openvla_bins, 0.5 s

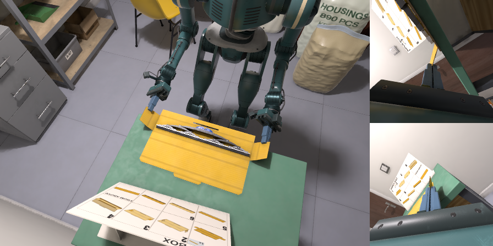R -149 -62 994, -34 83 -45, -67 12 73, 1. L 311 71 899, -34 83 -45, 73 53 44, 1. Base. Camera 871, -4 -49 -87

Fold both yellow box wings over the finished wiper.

137 127 120 147 83 153 0 119 122 124 110 173 104 2 128 128 128
